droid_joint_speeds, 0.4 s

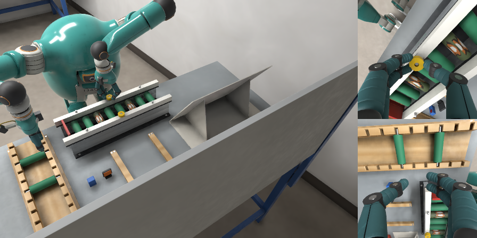R joints 122 90 -73 100 -71 103 41, 482 -332 184, 1 0 -100, -100 0 -1, 32, tips 0 -25 145, 12 24 146, -12 24 146. L joints 154 45 -99 118 -55 69 129, 337 -9 128, -1 1 -100, 81 58 0, 18, tips 0 19 145, 12 -16 146, -12 -16 146. Torso joints 387. Base. Camera 1207 -290 984, -52 40 -75, 56 82 5

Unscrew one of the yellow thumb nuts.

[0.00, 0.00, 0.00, 0.00, 0.00, 0.00, 0.00, 0.74, 0.000, 0.000, 0.000, 0.000, 0.000, 0.000, 0.000, 0.000, 0.000, -0.16, 0.02, 0.18, 0.00, -0.11, 0.13, -0.26, 0.78, 0.000, 0.022, 0.004, 0.000, -0.016, 0.002, 0.000, -0.018, 0.002, 0.001, 0.000, 0.000, 0.000]
